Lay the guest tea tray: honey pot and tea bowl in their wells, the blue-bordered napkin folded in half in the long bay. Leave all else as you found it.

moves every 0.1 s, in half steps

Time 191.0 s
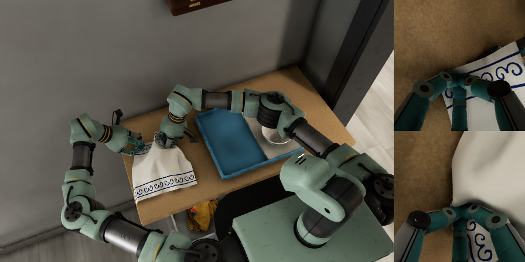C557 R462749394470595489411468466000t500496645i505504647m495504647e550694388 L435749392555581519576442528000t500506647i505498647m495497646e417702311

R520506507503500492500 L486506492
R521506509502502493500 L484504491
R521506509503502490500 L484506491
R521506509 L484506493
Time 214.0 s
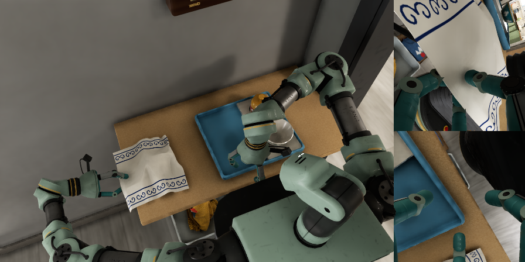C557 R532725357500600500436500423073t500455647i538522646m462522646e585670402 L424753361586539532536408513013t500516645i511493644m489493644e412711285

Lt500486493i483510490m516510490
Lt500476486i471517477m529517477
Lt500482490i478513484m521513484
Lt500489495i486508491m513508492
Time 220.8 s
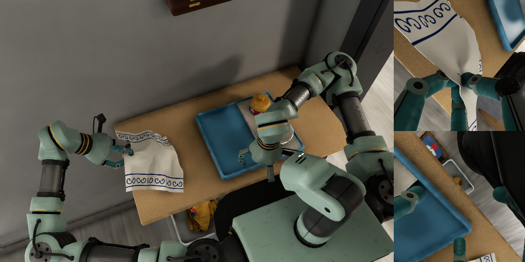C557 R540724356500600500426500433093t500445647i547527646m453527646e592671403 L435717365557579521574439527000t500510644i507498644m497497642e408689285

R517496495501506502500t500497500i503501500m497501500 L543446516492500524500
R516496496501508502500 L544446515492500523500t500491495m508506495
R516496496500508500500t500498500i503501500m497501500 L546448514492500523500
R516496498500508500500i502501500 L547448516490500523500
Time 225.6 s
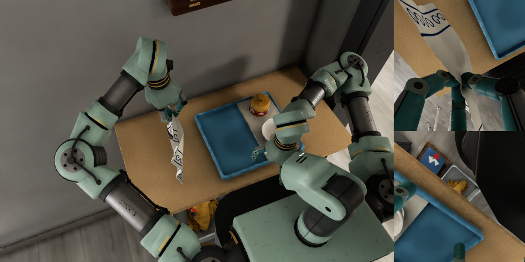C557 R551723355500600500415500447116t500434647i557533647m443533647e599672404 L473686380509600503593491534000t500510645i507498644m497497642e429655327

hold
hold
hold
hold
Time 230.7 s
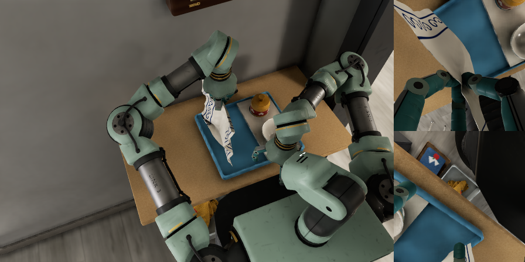C557 R551723355500600500415500447116t500434647i557533647m443533647e599673404 L509691395502599513593494537000t500510645i507498644m497497642e454657351

L517532504
L509542501
L504544499
L501538497
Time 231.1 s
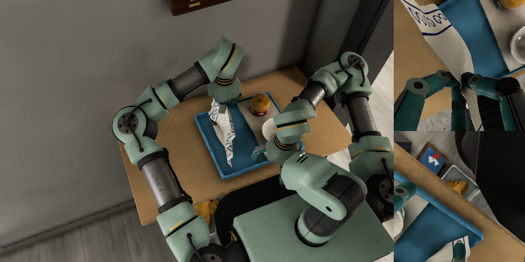C557 R551723355500600500415500447116t500434647i557533647m443533647e599673404 L512698396502599513593494537000t500510645i507498644m497497642e455662353

L501522497
hold
hold
hold
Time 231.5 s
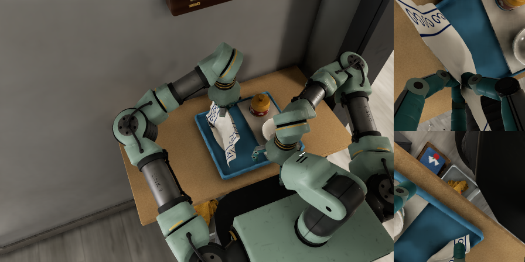C557 R551723355500600500415500447116t500434647i557533647m443533647e599673404 L512701396502599513593493537000t500510645i507498644m497497642e455664353

L499498496
hold
hold
hold
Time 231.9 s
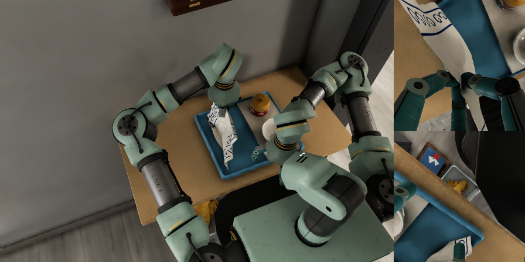C557 R551723355500600500415500447116t500434647i557533647m443533647e599673404 L512701396502599513593493537000t500510645i507498644m497497642e455664353

hold
hold
hold
hold
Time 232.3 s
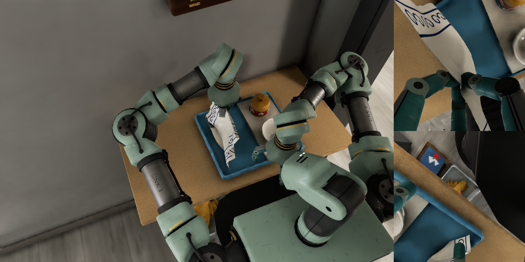C557 R551723355500600500415500447116t500434647i557533647m443533647e599673404 L512701396502599513593493537000t500510645i507498644m497497642e455664353

hold
hold
hold
hold
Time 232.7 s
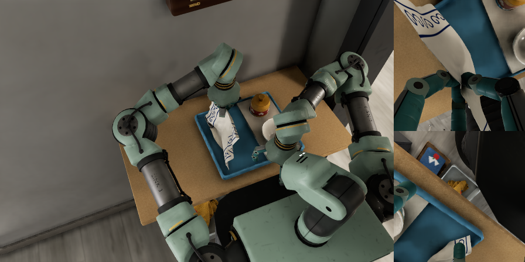C557 R551723355500600500415500447116t500434647i557533647m443533647e599673404 L512701396502599513593493537000t500510645i507498644m497497642e455664353

hold
hold
hold
hold
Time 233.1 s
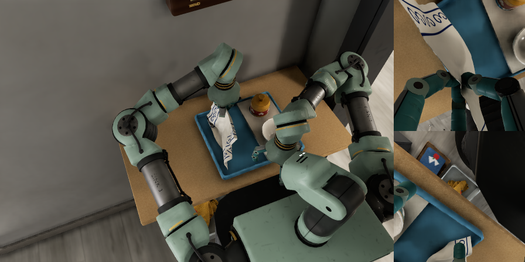C557 R551723355500600500415500447116t500434647i557533647m443533647e599673404 L512701396502599513593493537000t500510645i507498644m497497642e455664353

hold
L502502499500500496500
L502508499503500492500
L502518499507498484500
L502524499509498479500
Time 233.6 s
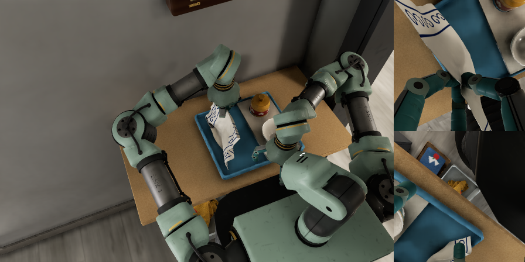C557 R551723355500600500415500447116t500434647i557533647m443533647e599673404 L512702396504599514593491537000t500510645i507498644m497497642e453667353

L502530499510498477500
L502530499510500477500
L502532499510500477500
L502532499510500477500
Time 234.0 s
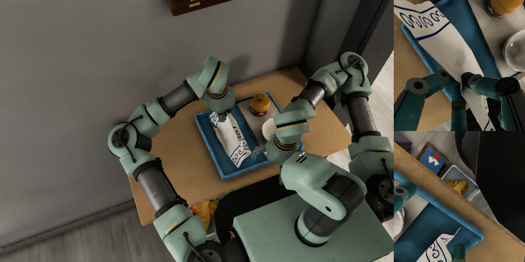C557 R551723355500600500415500447116t500434647i557533647m443533647e599673404 L513707397516597520590477537000t500510645i507498644m497497642e448678351

L501532497510500477500
L500532496510500477500
L499530496508500477500e481580478
L499530498508500477500
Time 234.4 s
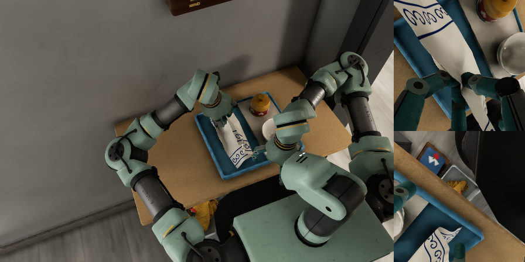C557 R551723355500600500415500447116t500434647i557533647m443533647e599673404 L513713397530592525586462535000t500510645i507498644m497497642e443690348

L497530499509500479500
L499532498509500479500
L499532496509500479500
L499532496507500480500
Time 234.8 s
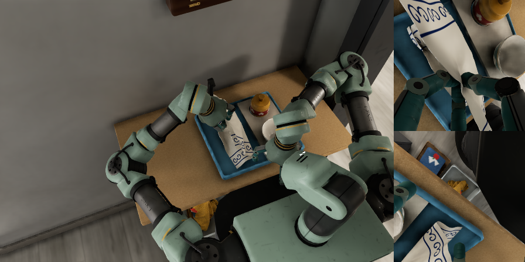C557 R551723355500600500415500447116t500434647i557533647m443533647e599672404 L513718397541586530581450533000t500510645i507498644m497497642e441702343

L498532494507500480500
L498530494508500482500
L498526494507500484500
L499518496506500489500
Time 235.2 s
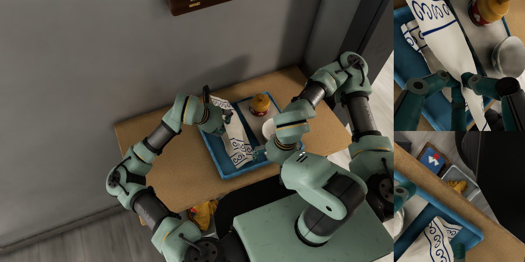C557 R551723355500600500415500447116t500434647i557533647m443533647e599672404 L513723397550580533575441530000t500510644i507498644m497497642e439712338

L501510497503500492500
L501504497
hold
hold
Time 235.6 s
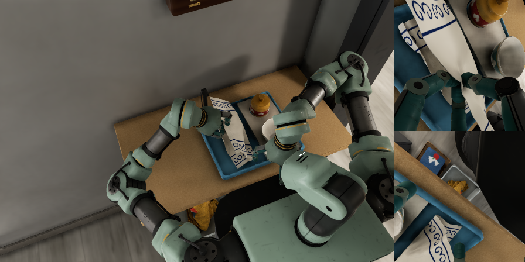C557 R551723355500600500415500447116t500434647i557533647m443533647e599672404 L513725396553578534573438530000t500510644i507498644m497497642e439715336

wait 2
L504492499498500505500
L509486501495500510500
L517478504494500517500
L522474506492500523500
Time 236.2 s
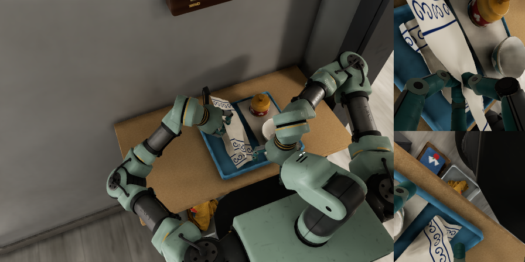C557 R551723355500600500415500447116t500434647i557533647m443533647e599672404 L514723397549581533575442531000t500510644i507498644m497497642e440712338

L524470508489502528500
L526470507490500530500
L529472508490500530500
L531476509489500528500
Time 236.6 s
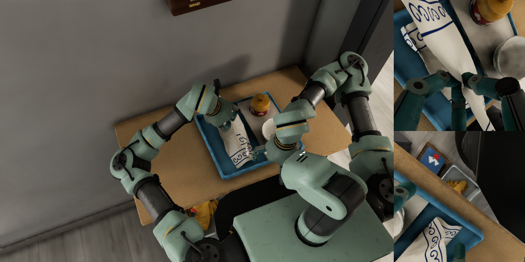C557 R551723355500600500415500447116t500434647i557533647m443533647e599672404 L517719398536589528583456533000t500510645i507498644m497497642e445699347

L530480510488500528500
L530482510488500528500
L530484510489500528500
L532486511489500528500
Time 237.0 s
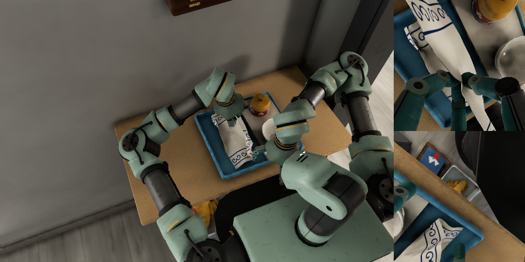C557 R551723355500600500415500447116t500434647i557533647m443533647e599672404 L522717400521595521589472536000t500510645i507498644m497497642e454686354

L534488510489500528500
L535490512489500528500
L530492510492500523500
L524494508494500517500
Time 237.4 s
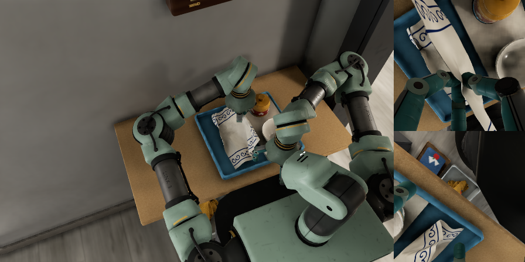C557 R551723355500600500415500447116t500434647i557533647m443533647e599672404 L527716402506599515592488537000t500510645i507498644m497497642e465676360

Le534488510
L506496500498500505500
hold
hold
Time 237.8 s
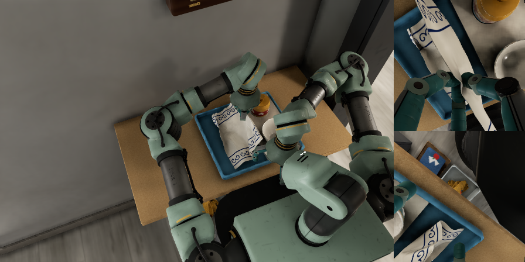C557 R551723355500600500415500447116t500434647i557533647m443533647e599672404 L529716403502599513593493537000t500510645i507498644m497497642e469674361

hold
hold
hold
L499498496
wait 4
Lt500491496i487505493
Lt500494497i491503495m504503498
Lt500502500i501497500m495498502
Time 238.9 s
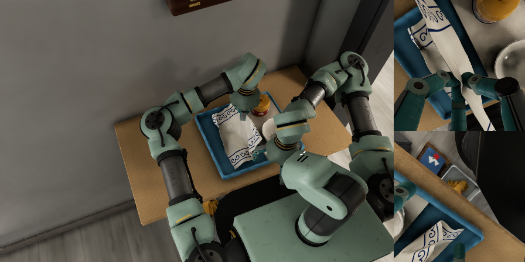C557 R551723355500600500415500447116t500434647i557533647m443533647e599672404 L529716403502599513593493537000t500510645i507498644m497497642e469674361

Lt500509501i510492502m486493504
Lt500510501i511491502m485493504
L499498498t500509502
Lt500504501i504497501m495497501
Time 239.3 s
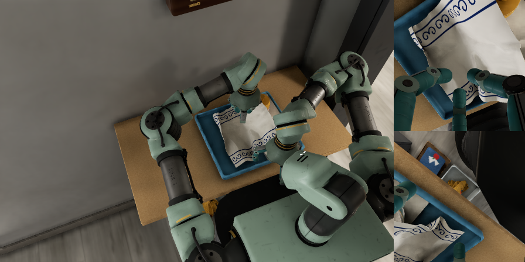C557 R551723355500600500415500447116t500434647i557533647m443533647e599672404 L528716403502599513593493537024t500520646i517490646m483490646e469674361

Lt500501501
Lt500504500i504498500m496498500
Lt500505500i505497500m495497500
Lt500505500
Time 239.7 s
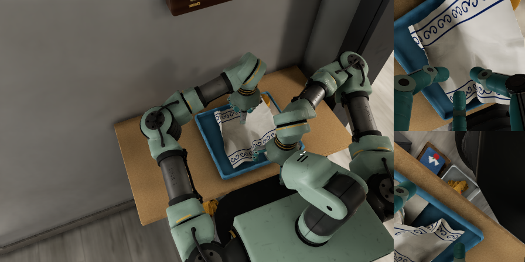C557 R551723355500600500415500447116t500434647i557533647m443533647e599672404 L528716403502599513593493537033t500525647i521488646m479488646e469674361

hold
hold
hold
hold
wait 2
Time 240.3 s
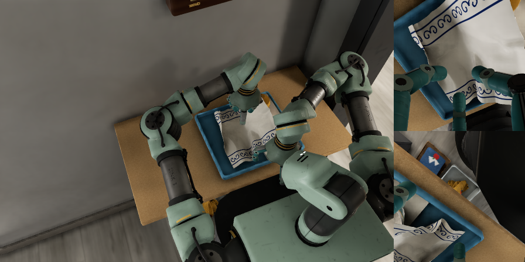C557 R551723355500600500415500447116t500434647i557533647m443533647e599672404 L529716403502599513593493537037t500526647i523487646m477487646e469674361

L499482496t500502500i502499500m499499500
L499466496t500504500i503498500m497498500
L499446496
L498438494i502499500
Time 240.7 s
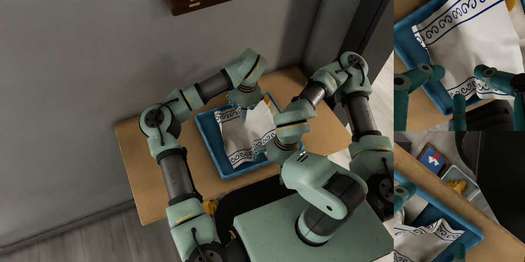C557 R551723355500600500415500447116t500434647i557533647m443533647e599672404 L528711402502599514593493537043t500530647i525485647m475485646e469671361

L495446493499498498500e503472497
L487462490499494496500
L474478482496486491500
L460486475493476488500
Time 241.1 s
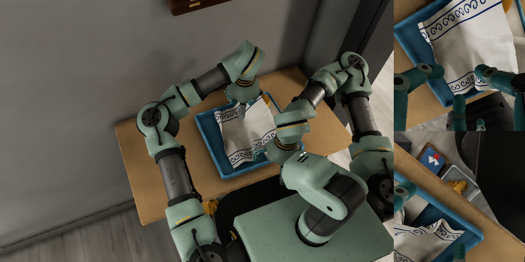C557 R551723355500600500415500447116t500434647i557533647m443533647e599672404 L526705401504599513591491541044t500530647i526485647m474485646e468667360

L446488467491468482500
L438490462489464478500
L435492459489460478500
L438494458489460478500
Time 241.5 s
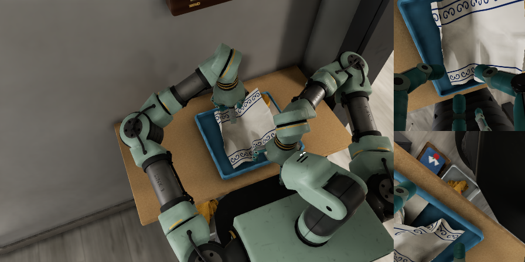C557 R551723355500600500415500447116t500434647i557533647m443533647e599672404 L517703395513599509579484559044t500530647i526485647m474485646e457672356

L445498459489462478500
L455500462490464480500
L461504466493466481500e452554471
L465508466493466483500
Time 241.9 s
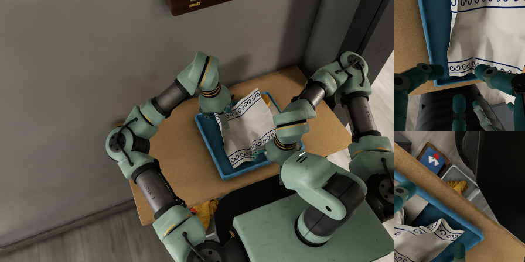C557 R551723355500600500415500447116t500434647i557533647m443533647e599672404 L509704389523597508563479575044t500530647i526485647m474485646e447679350

L467516470493466483500
L469520471492466484500
L470526473492468484500
L473528474494468485500
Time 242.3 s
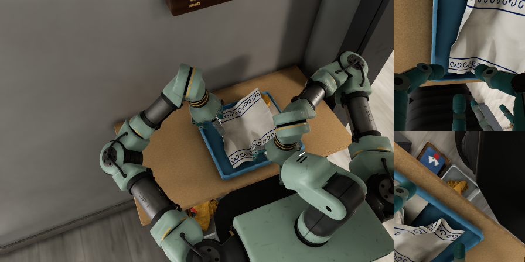C557 R551723355500600500415500447116t500434647i557533647m443533647e599672404 L504707385530595509545478586044t500530647i526485647m474485646e441688346

L471534475494466485500
L473538474494466485500
L473544474494466485500
L476544477494468485500
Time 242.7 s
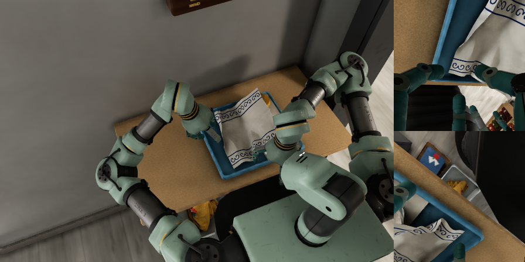C557 R551723355500600500415500447116t500434647i557533647m443533647e599672404 L500714381536592512526477594044t500530647i526485647m474485646e436699339

L479540480495472487500
L485532484496476491500
L491520488e497536482
hold
